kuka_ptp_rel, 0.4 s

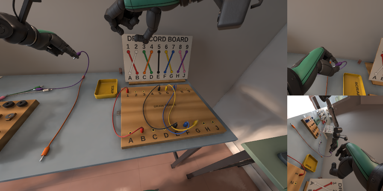R joints -29 122 78 119 118 -37 -31, 499 -37 1102, 56 25 -79, 4 94 32, 13, tips 17 27 107, 17 68 108, 7 43 75, -10 40 66, -21 39 60. L joints 135 56 -110 99 74 -46 89, 685 185 993, 30 -53 -79, -91 -41 -8, 1, tips 16 -36 124, 16 -59 126, 7 -46 63, -10 -43 56, -22 -41 51. Torso joints 129. Base. Camera 214 -18 1165, 71 -18 -69, -19 -98 6

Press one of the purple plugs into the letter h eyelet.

R: PTP_REL {A1 0.09, A2 -0.03, A3 0.04, A4 0.06, A5 0.00, A6 -0.05, A7 0.07}
R: GRIP(13.5)
L: PTP_REL {A1 -6.63, A2 -7.63, A3 4.75, A4 -9.07, A5 13.99, A6 17.47, A7 -21.62}
L: GRIP(0.0)
